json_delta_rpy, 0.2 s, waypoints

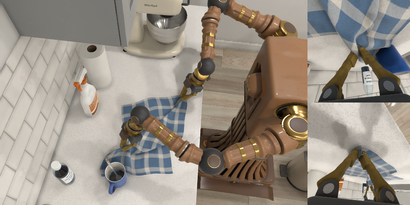R 438 23 25, 34 17 -92, -43 90 0, 2. L 662 317 50, 31 25 -92, -64 77 0, 2. Camera 487 723 1118, 7 -51 -86, -99 -14 0

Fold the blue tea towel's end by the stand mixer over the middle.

{"right": {"position": {"x": -1.2, "y": -6.0, "z": 0.4}, "rotation": {"roll": -0.3, "pitch": 0.0, "yaw": -0.8}, "grip": 0.05}, "left": {"position": {"x": 0.5, "y": -0.8, "z": -9.3}, "rotation": {"roll": -0.4, "pitch": 0.3, "yaw": 0.4}, "grip": 0.05}}
